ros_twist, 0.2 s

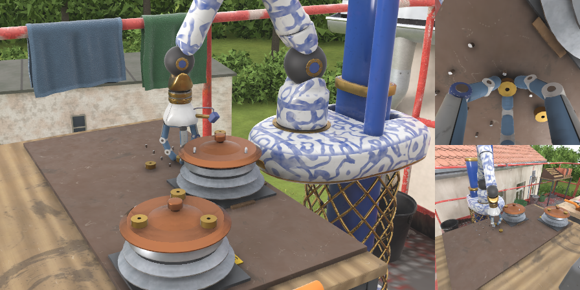R 393 -76 830, 0 0 -100, 97 23 1, 24, tips 0 -20 147, 18 10 147, -17 10 147. Base. Camera 955 1092 1361, -46 -81 -36, -87 50 0

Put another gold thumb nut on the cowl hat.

twist: {linear: {x: 0.000, y: 0.000, z: 0.040}, angular: {x: 0.00, y: 0.00, z: 0.00}}
gripper: {position: 0.008}
thumb: {thumb_x: 0.000, thumb_y: 0.026, thumb_z: -0.015}
index: {index_x: -0.039, index_y: -0.024, index_z: -0.022}
middle: {middle_x: 0.047, middle_y: -0.023, middle_z: -0.027}
cmd_vel: {linear: {x: 0.000, y: 0.000}, angular: {z: 0.00}}
